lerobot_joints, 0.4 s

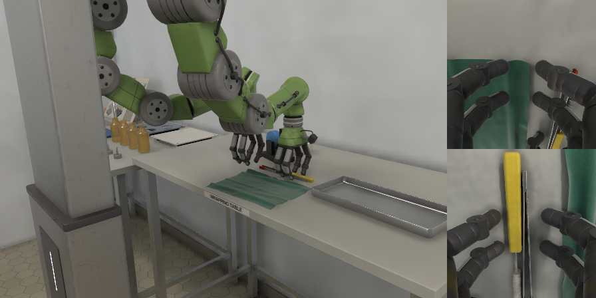R joints -20 22 19 57 138 121 -21, 559 -21 897, 0 0 -100, -100 0 0, 38, tips 18 -27 147, 18 27 147, -18 27 146, -18 -27 147. L joints -12 -10 52 64 131 133 -32, 489 113 928, 0 0 -100, 100 8 0, 24, tips 18 20 147, 18 -20 147, -18 -20 147, -18 20 147. Torso joints 815. Base. Camera -350 -847 1321, 59 76 -27, 78 -62 -4
{"right_j1.pos": -20.5, "right_j2.pos": 21.9, "right_j3.pos": 19.3, "right_j4.pos": 56.9, "right_j5.pos": 138.2, "right_j6.pos": 121.1, "right_j7.pos": -21.4, "right_grip.pos": 30, "right_thumb_x.pos": 18.5, "right_thumb_y.pos": -26.8, "right_thumb_z.pos": 146.8, "right_index_x.pos": 18.4, "right_index_y.pos": 26.8, "right_index_z.pos": 146.6, "right_middle_x.pos": -18.4, "right_middle_y.pos": 26.5, "right_middle_z.pos": 146.4, "right_ring_x.pos": -18.4, "right_ring_y.pos": -26.6, "right_ring_z.pos": 146.7, "left_j1.pos": -11.8, "left_j2.pos": -9.8, "left_j3.pos": 51.6, "left_j4.pos": 63.6, "left_j5.pos": 131.0, "left_j6.pos": 133.0, "left_j7.pos": -32.4, "left_grip.pos": 19, "left_thumb_x.pos": 18.5, "left_thumb_y.pos": 20.1, "left_thumb_z.pos": 146.5, "left_index_x.pos": 18.4, "left_index_y.pos": -20.1, "left_index_z.pos": 146.8, "left_middle_x.pos": -18.4, "left_middle_y.pos": -20.2, "left_middle_z.pos": 146.7, "left_ring_x.pos": -18.4, "left_ring_y.pos": 19.6, "left_ring_z.pos": 146.8, "t1.pos": 815.3, "forward.pos": 0.0, "left.pos": 0.0, "turn_left.pos": 0.0}

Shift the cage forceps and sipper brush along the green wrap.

{"right_j1.pos": -20.5, "right_j2.pos": 22.3, "right_j3.pos": 18.7, "right_j4.pos": 56.4, "right_j5.pos": 138.7, "right_j6.pos": 120.2, "right_j7.pos": -20.9, "right_grip.pos": 30, "right_thumb_x.pos": 18.4, "right_thumb_y.pos": -26.9, "right_thumb_z.pos": 146.8, "right_index_x.pos": 18.4, "right_index_y.pos": 26.6, "right_index_z.pos": 146.6, "right_middle_x.pos": -18.4, "right_middle_y.pos": 26.6, "right_middle_z.pos": 146.4, "right_ring_x.pos": -18.4, "right_ring_y.pos": -26.9, "right_ring_z.pos": 146.6, "left_j1.pos": -11.7, "left_j2.pos": -9.7, "left_j3.pos": 51.5, "left_j4.pos": 63.5, "left_j5.pos": 131.0, "left_j6.pos": 133.0, "left_j7.pos": -32.4, "left_grip.pos": 19, "left_thumb_x.pos": 18.5, "left_thumb_y.pos": 20.3, "left_thumb_z.pos": 146.5, "left_index_x.pos": 18.4, "left_index_y.pos": -20.4, "left_index_z.pos": 146.8, "left_middle_x.pos": -18.4, "left_middle_y.pos": -20.1, "left_middle_z.pos": 146.7, "left_ring_x.pos": -18.4, "left_ring_y.pos": 19.7, "left_ring_z.pos": 146.7, "t1.pos": 815.2, "forward.pos": -0.2, "left.pos": -0.1, "turn_left.pos": 0.0}
